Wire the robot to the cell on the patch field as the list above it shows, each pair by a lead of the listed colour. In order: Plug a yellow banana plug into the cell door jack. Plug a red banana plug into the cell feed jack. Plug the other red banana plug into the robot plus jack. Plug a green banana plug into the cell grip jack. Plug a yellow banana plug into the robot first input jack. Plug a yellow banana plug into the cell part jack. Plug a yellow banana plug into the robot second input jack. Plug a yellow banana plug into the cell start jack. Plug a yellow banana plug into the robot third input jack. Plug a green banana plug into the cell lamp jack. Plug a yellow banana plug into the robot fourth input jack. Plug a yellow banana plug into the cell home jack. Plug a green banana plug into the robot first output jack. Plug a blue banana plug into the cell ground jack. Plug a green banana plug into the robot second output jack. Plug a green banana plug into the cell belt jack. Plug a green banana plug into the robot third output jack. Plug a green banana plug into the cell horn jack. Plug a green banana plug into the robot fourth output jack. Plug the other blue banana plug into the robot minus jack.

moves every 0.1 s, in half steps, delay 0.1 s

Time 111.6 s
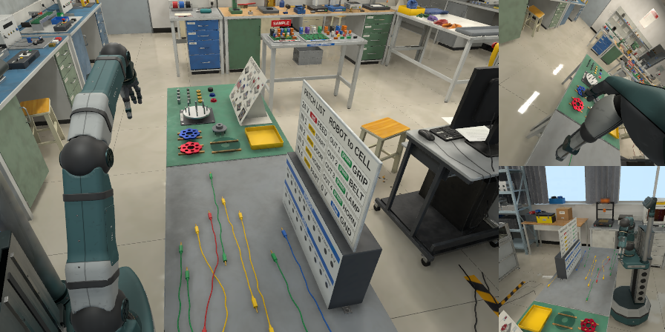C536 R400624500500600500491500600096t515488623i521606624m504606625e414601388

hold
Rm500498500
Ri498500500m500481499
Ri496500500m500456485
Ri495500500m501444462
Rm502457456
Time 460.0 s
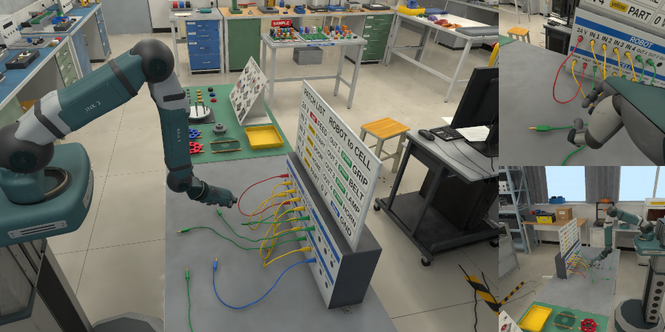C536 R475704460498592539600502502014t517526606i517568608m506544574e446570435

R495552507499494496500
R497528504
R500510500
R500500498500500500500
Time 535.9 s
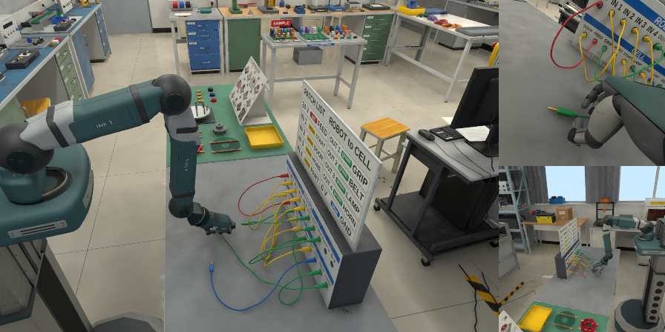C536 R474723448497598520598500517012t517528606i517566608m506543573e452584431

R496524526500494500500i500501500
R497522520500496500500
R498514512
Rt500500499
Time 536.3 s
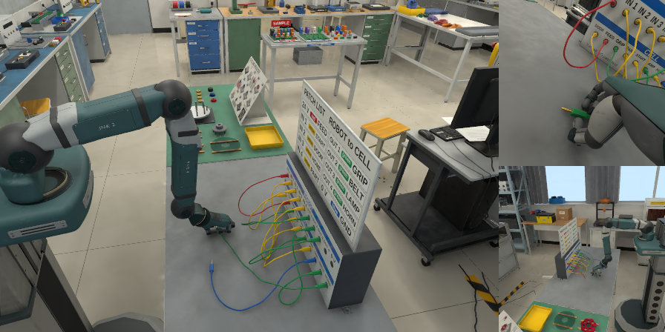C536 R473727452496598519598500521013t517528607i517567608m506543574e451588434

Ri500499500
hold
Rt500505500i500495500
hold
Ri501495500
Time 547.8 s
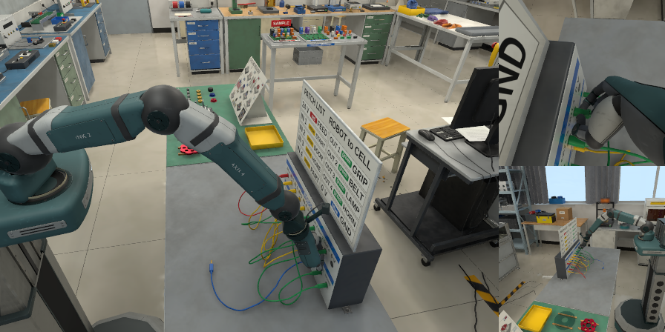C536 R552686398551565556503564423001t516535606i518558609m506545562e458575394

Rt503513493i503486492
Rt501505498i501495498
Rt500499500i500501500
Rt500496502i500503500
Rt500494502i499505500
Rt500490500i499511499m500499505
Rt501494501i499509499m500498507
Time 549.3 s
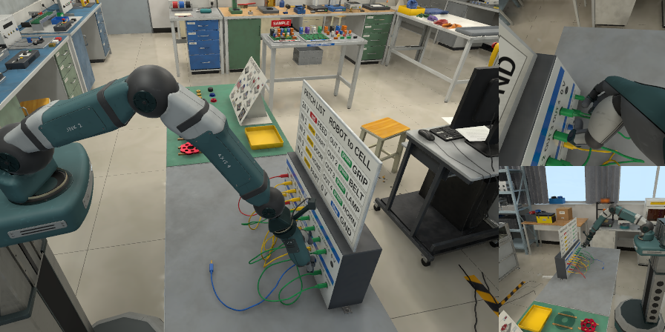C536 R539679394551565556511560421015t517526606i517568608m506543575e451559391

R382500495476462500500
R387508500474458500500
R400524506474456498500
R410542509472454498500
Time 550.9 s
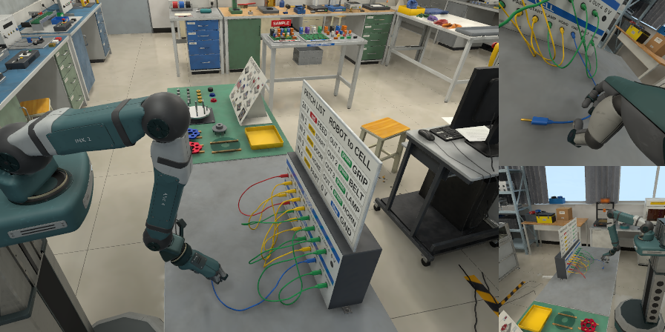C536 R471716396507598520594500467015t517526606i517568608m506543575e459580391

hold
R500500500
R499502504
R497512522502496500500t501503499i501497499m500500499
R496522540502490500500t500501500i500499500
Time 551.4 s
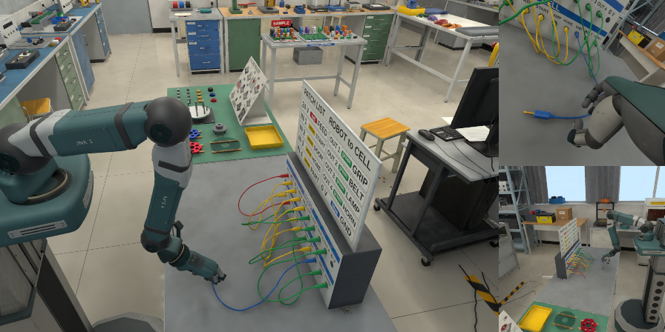C536 R470716397507598520595500468015t517526606i517568608m506543575e459581392

R497528550502488500500t500502499i500498499
R499530550504490499500t500499500i499500500
R500532542502492498500t500500501m500500501
R501530533502492500500t500500501i500500501
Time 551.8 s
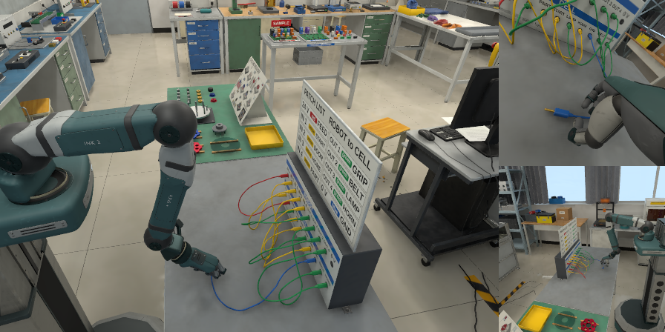C536 R470722407506597523597500475012t517527606i517566607m506543574e460587400

R502528525500494500500
R501524518500494500500
R501514510
R499508504
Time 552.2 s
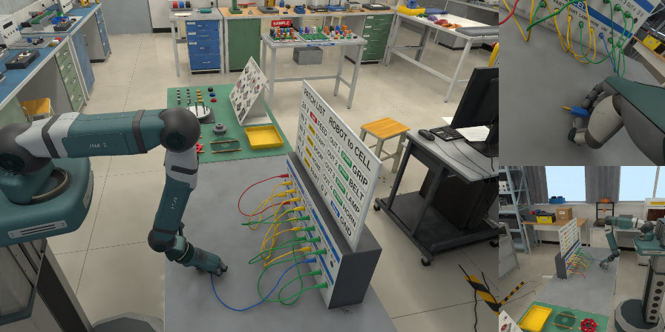C536 R470727411505597523598500479011t517529606i517566608m506543575e461591404

Rt501499501
hold
Rt501504501i500496500
R502506500
Ri501496501
Ri500497501
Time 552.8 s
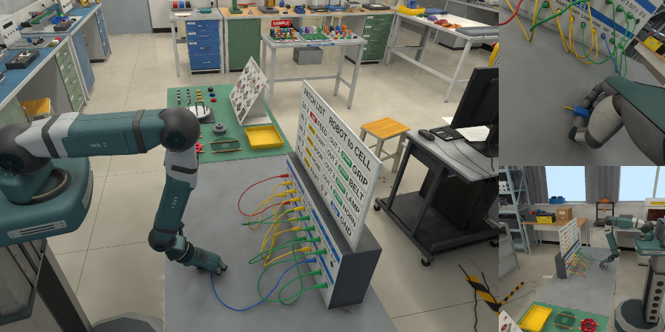C536 R470727411505597523598500479007t517531606i518563607m507543575e461591404

R502506500502502498500t500502501
R502506500511514496500
R500508500521526493500t500501500i500497499m500500499
R498508500534538489500t501504498i501493497m500500497
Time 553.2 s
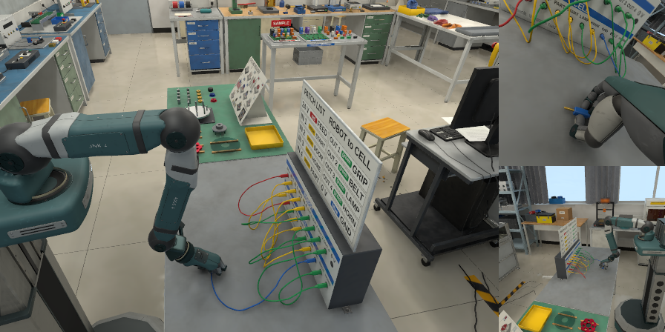C536 R470727412508596527596499474003t517534606i518560608m507543575e461593404

R498510498541544484500t501504498
R496510499544542478500t501504499m500500497
R496510499544538476500i501496499m500500497
R494510499535530479500t500503500m500500497
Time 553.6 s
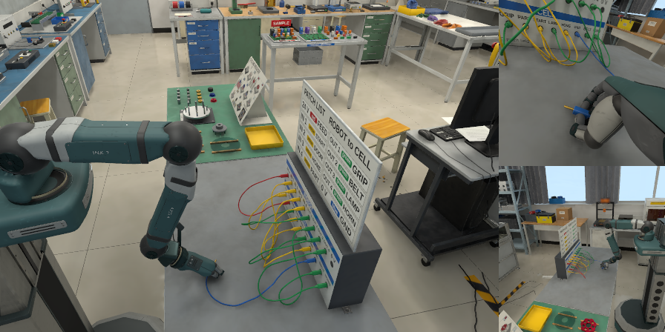C536 R471727412530583547585499448002t518534605i518558606m507543571e461605403

R496510497527520484500m500500497
R498510500516510490500t499502500i500497500m500500497
R498508500t499501500m500500497
Rt499500500i499498500m500501498
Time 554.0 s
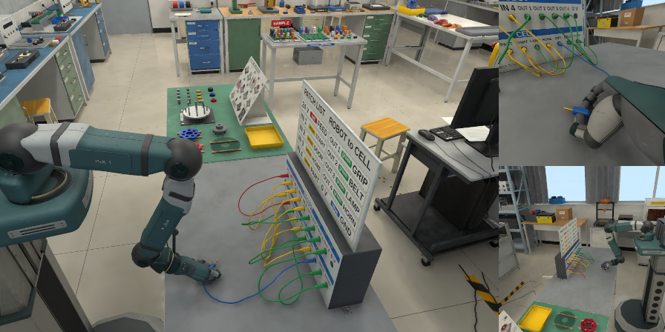C536 R471727413544571555578499438002t519534605i519558607m507544568e460611403

hold
Rt499501500i500498500m500500502
Rt500504499i501495499
Rt500508497i501492497m500500501
Rt500510496i501490496m500500498
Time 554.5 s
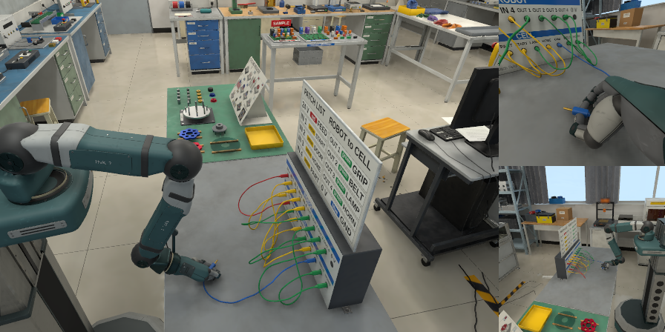C536 R471727412544571555578499438002t519534605i519558607m507544567e460611402

R498508500m500500497
Rm500500497
hold
hold
R498508500m500501499
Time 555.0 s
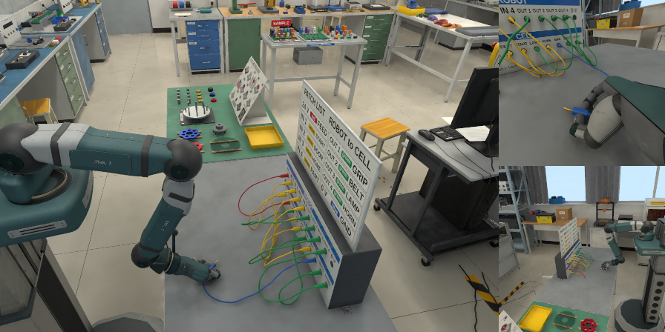C536 R471727412544571555578499438002t519534606i518557607m507545564e460611402

R498506500
R498502500502502502500
R496486499506504501500
R496468499512508500500
R496448497516512498500t500509496i502491495m500500499
R497442495517512496500t500505498i501494497
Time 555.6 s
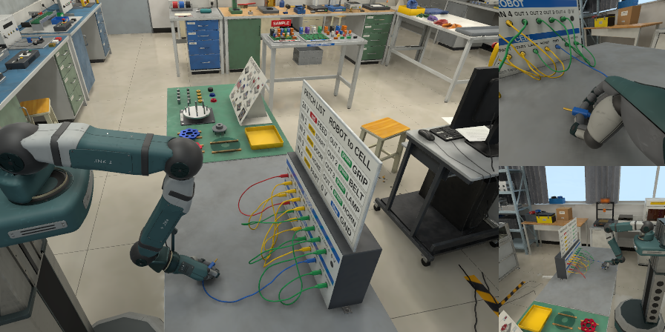C536 R471722412546568557576503435002t518534606i518557608m507545563e461607402

R498450498515510496500t500504498i501495497
R500464500512508498500t500505498i501494497
R502480502t500504498i501495497
hold
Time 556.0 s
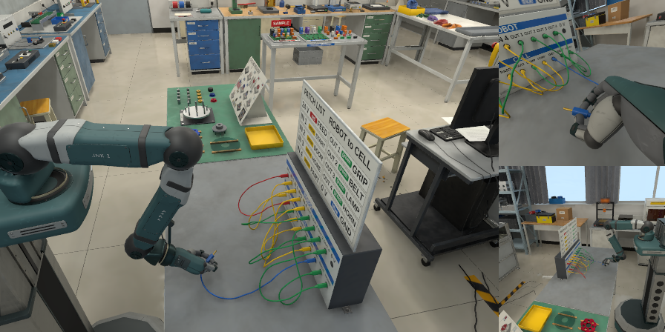C536 R471713412551562560571508431002t518534606i518557608m507545562e461601402

hold
hold
R508480487506508503500
R514458472511516506500
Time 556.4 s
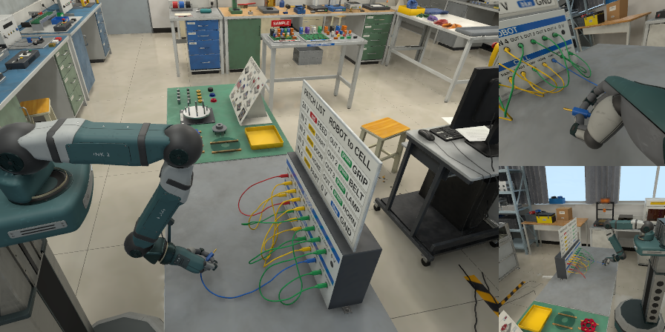C536 R471711411552561560570510429002t518534606i518557608m507545562e461600402

R523432455517526509500
R530416444523532509500
R538406435527538510500t500505498
R542408431527538510500t500506498i501494497
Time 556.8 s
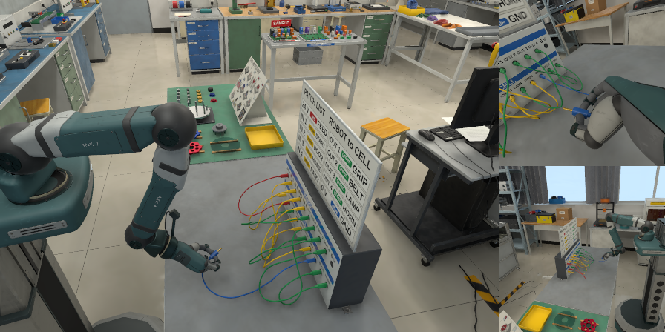C536 R478695401561555557553525419002t518534606i518557608m507545562e459578393

R556418433525536510500t500507497i501493496
R572432440523530511500t501508496i502492495
R592452451519522511500t501509496i502491495
R608470463513516510500t501510495i502490494
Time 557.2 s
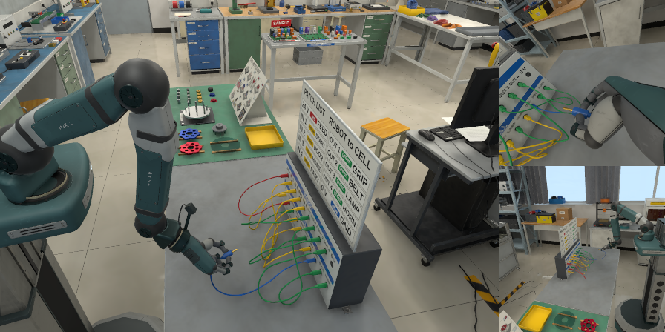C536 R492681389569551552533542415002t518534606i519557608m507545562e449556386

R621488471508510511500
R629498475504506511500t501511495i502489494
R629506478503504508500
R624510484503502508500
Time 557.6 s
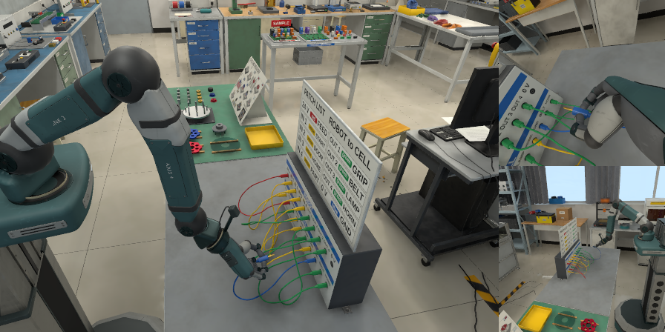C536 R518680385568553551525548416001t518535606i520557608m507545562e448556386

R611516490503500507500
R596520496501500506500
R581526502501498504500
R572526507500496502500
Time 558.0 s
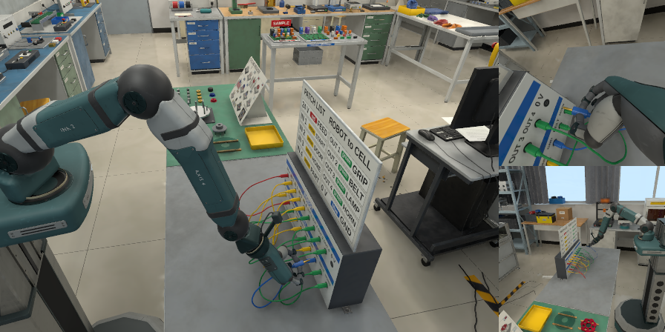C536 R538684384565555552523551417001t518535606i520557608m507545562e453565386

R555524508
R538516506500498500500
R520508503
R508502501t501507497i500493496
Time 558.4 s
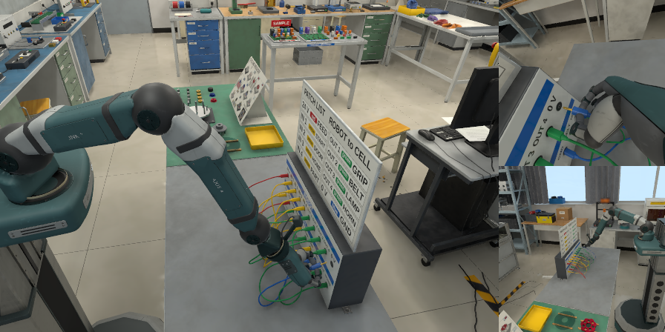C536 R547687386564555553524551418001t518535606i520557608m507545562e456572387

R502502500t501504498i499495497
hold
hold
hold
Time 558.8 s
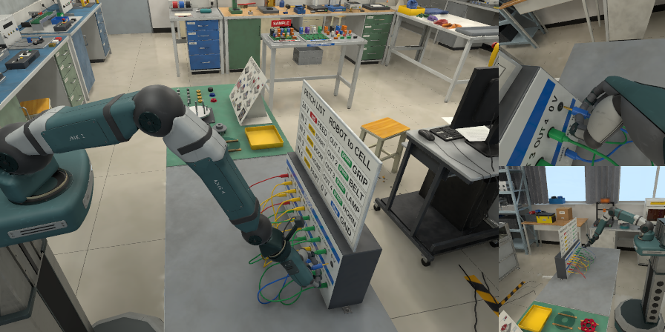C536 R547687386564555553524551418002t519534606i519557608m507545562e456572387

hold
R504498499494494501500t500506497
R508498499490490503500t500507497i501494497
R508502499492492501500
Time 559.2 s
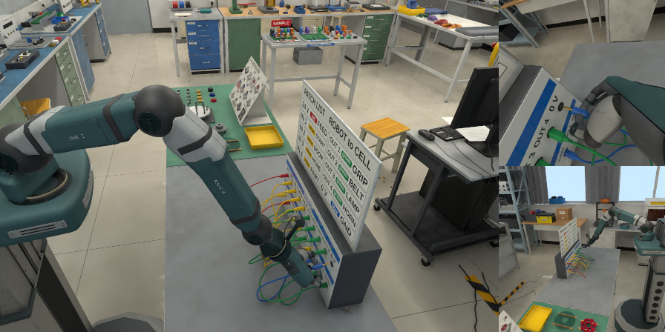C536 R548687386562558554527549417002t519534606i518557608m507545562e456572387

R506506501
R506506503
R506506503500500500500
R506506501
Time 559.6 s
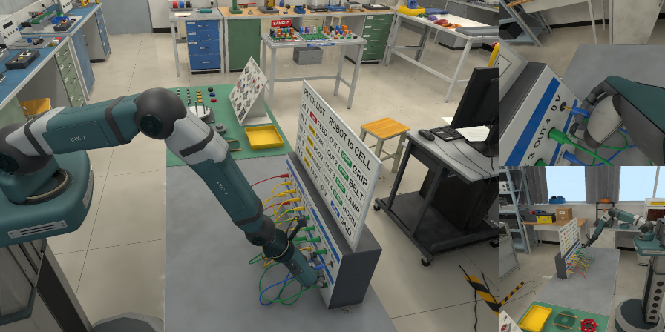C536 R549688386561558554528548417002t519534606i518557608m507545562e457574387

R506504501500500502500
R504498501501500510500
R504492501501500520500
R504486499502498529500
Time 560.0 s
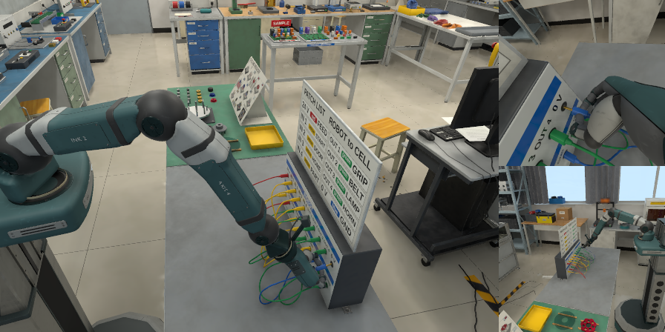C536 R550688386557562554525550417002t519534606i518557608m507545562e457574387

R502488500502498531500i502493496
R502490500502498527500t501509496i502492495
R502492500501498520500t501511495i502490494
R502494500500500512500t501512494i502489493
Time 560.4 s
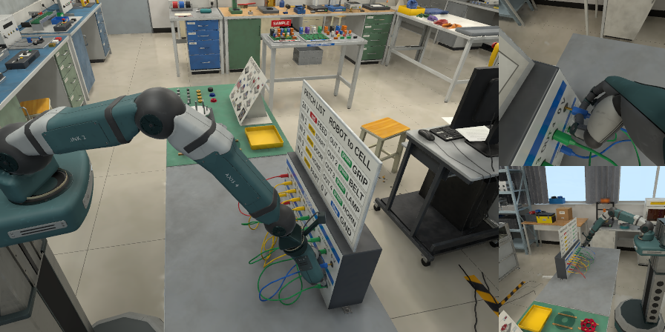C536 R550687386544570556516555418002t519534606i519557608m507545562e457574387

R500498500t501513493i502488492
Rt501511494i501488493
Rt501512494i498486491
Rt502511494i502488492
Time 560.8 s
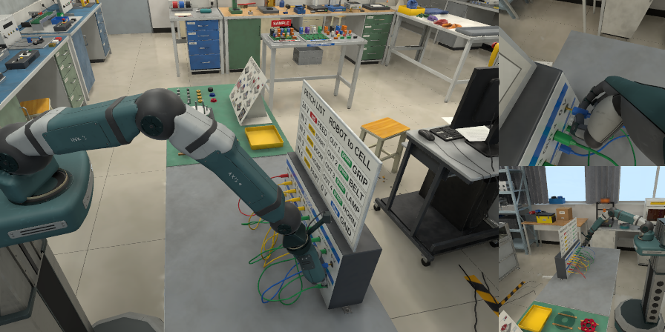C536 R550686386543571556515555418002t519534606i518557608m507545562e457574388

Rt501507497i502492496
Ri501493496
R502500500
R508500501500498498500i501492495
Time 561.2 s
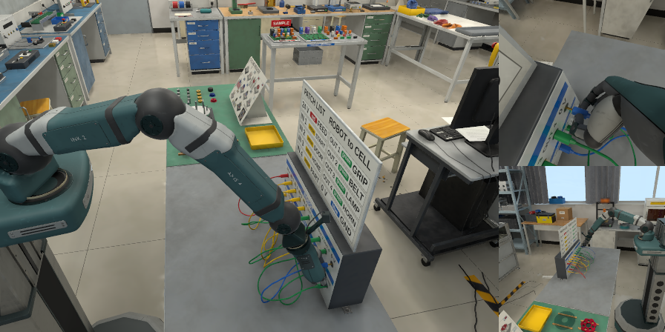C536 R550686386543571556515555418002t519534607i518557608m507545562e457574388

R512502502
R516500504499498496500t501508496
R518498505t501510495i502490494
R516498504t501512494i502488493
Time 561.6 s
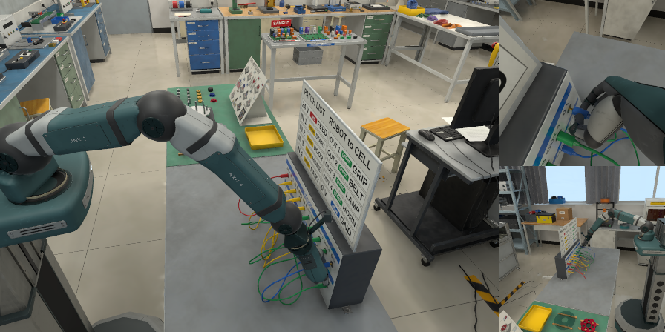C536 R552687387543571556517555418002t518534606i518557608m507545562e457576388

R516496504t502514493i503487492
R516496502t503515492i503485490
R516496500t503517491i502483489
R512500500i504484489
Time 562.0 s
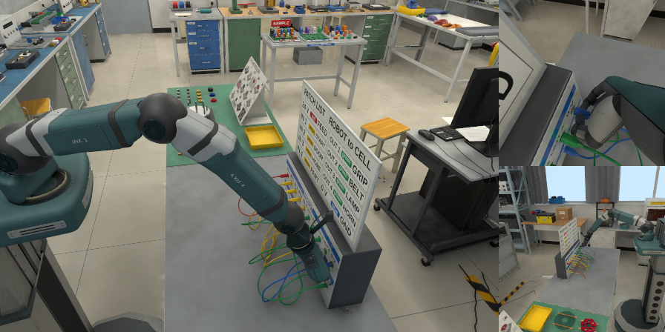C536 R554687387543571556517555418002t517535606i518557608m507545562e458577388

R512500502
R510500503
hold
R510496503
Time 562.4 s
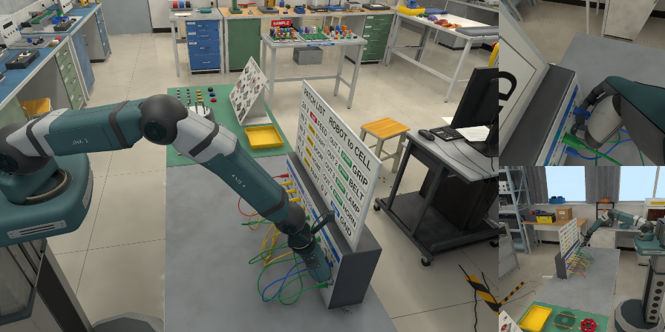C536 R554687387543570556517555418002t517535606i518557608m507545562e458577388

R508496501
R502496500
R498498498
R496498497
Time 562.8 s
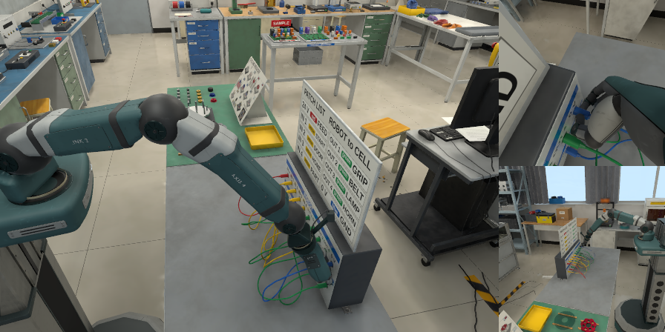C536 R554687387543570556518555418002t518535606i518557608m507545562e458577388

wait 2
Rt502510495i502490494
Rt500502499i500498499
Rt500498500i500502500
Rt500496501i500504500
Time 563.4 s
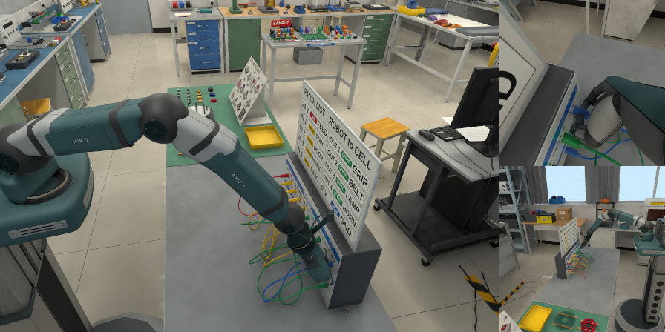C536 R554687387543570556518555418002t518535607i518558608m507545562e458576388

Rt499492500i499509499m500499502
Rt499486500i498517499m500499506
Rt499491499i498512500m500500507
Rt499494500m500500506
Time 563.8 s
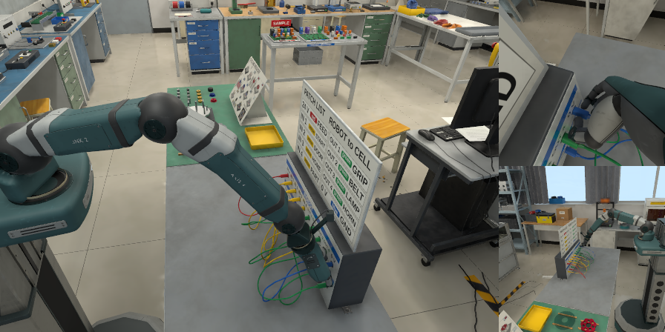C536 R554686387543571556518555418018t517524607i517571608m507544566e458576388

Rt499498500m500500506
hold
R494494497500500498500i500499500m500500503
R481482491501502496500
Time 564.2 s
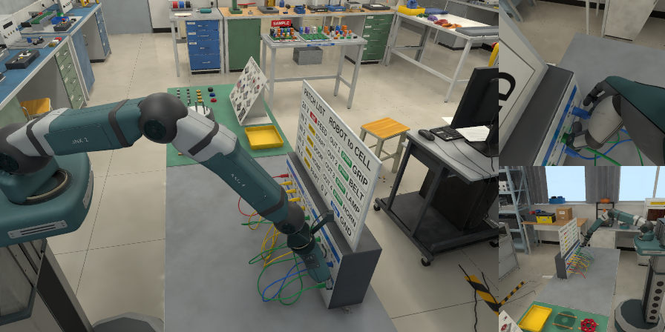C536 R554686387543570556518554418023t516521607i516574608m507544573e458576388

R466468485499504494500m500500501
R448462482499504494500
R434464482501504496500
R419470484500504502500
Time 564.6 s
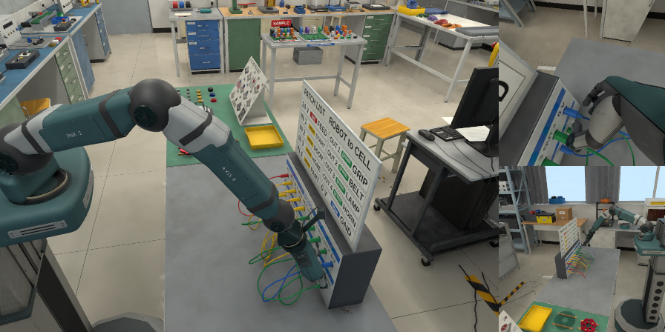C536 R546680384548569555518553417023t516520607i516573608m507544574e453564386

R409476489499504504500
R403482498500502502500
R405486514498498498500
R410490535497494492500
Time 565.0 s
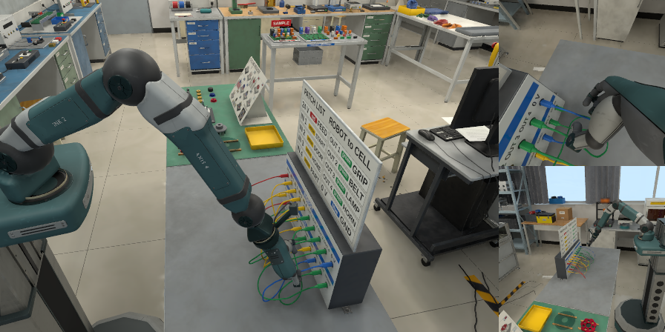C536 R527676382549569554516553417023t516520607i516573608m507544574e445551386

R417492553498490486500
R430494566497486481500
R435496573497484477500
R436498579498482475500
